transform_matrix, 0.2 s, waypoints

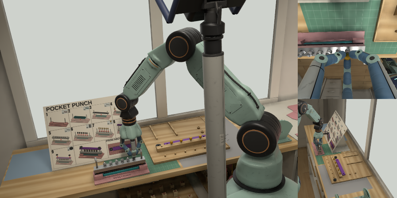R 418 283 89, -1 0 -100, -68 -73 1, 9, tips 0 -13 146, 11 6 146, -11 6 146. Base. Camera -601 646 787, 84 -38 -38, -44 -90 -7
matrix: 0.733 -0.680 -0.010 0.418 -0.680 -0.733 -0.001 0.283 -0.007 0.008 -1.000 0.089; gripper: 0.009; thumb: 0.000 -0.013 0.146; index: 0.011 0.006 0.146; middle: -0.011 0.006 0.146
base: 0.000 0.000 0.000

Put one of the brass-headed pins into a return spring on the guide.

matrix: 0.733 -0.680 -0.010 0.418 -0.680 -0.733 -0.001 0.283 -0.007 0.008 -1.000 0.084; gripper: 0.000; thumb: 0.000 -0.008 0.144; index: 0.004 0.002 0.142; middle: -0.004 0.002 0.142
